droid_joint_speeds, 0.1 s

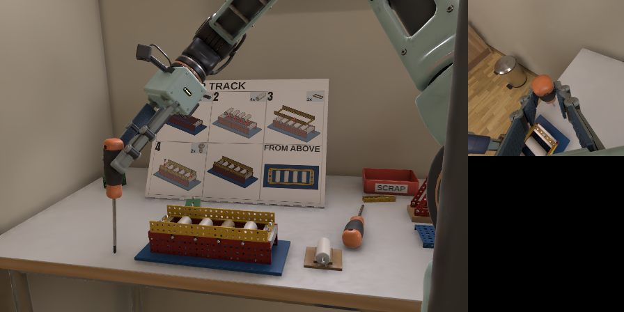R joints -1 38 20 83 37 71 -111, 493 328 171, -30 67 -68, 92 40 0, 33. Torso joints 256. Base. Camera -208 274 347, 95 -19 -26, -21 -98 -3

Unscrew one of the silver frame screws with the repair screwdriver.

[-0.01, 0.04, 0.00, 0.01, 0.00, -0.03, -0.02, 0.80, 0.001, 0.000, 0.000, 0.00]
